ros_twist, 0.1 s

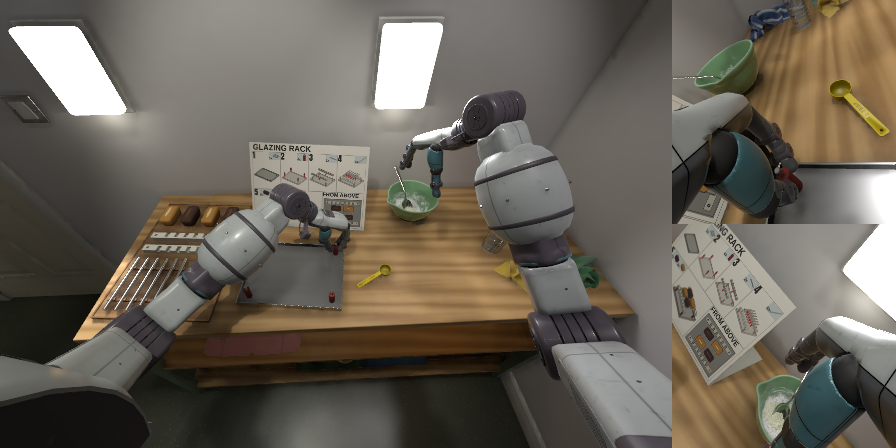R 741 -121 281, 0 0 -100, 82 57 0, 119, tips 21 -14 152, 30 130 154, 6 130 155. L 631 107 52, -4 -3 -100, -59 81 0, 7, tips 22 -44 153, 34 -73 155, 9 -69 155. Base. Camera 110 14 726, 67 12 -73, 17 -99 0

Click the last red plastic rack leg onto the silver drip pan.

right_twist: {linear: {x: 0.000, y: 0.000, z: 0.000}, angular: {x: 0.00, y: 0.00, z: 0.00}}
right_gripper: {position: 0.119}
right_thumb: {thumb_x: 0.000, thumb_y: 0.000, thumb_z: 0.000}
right_index: {index_x: 0.000, index_y: 0.000, index_z: 0.000}
right_middle: {middle_x: 0.000, middle_y: 0.000, middle_z: 0.000}
left_twist: {linear: {x: -0.001, y: 0.006, z: -0.006}, angular: {x: 0.00, y: 0.00, z: 0.00}}
left_gripper: {position: 0.000}
left_thumb: {thumb_x: 0.000, thumb_y: 0.000, thumb_z: 0.000}
left_index: {index_x: 0.000, index_y: 0.000, index_z: 0.000}
left_middle: {middle_x: 0.000, middle_y: 0.000, middle_z: 0.000}
cmd_vel: {linear: {x: 0.000, y: 0.000}, angular: {z: 0.00}}
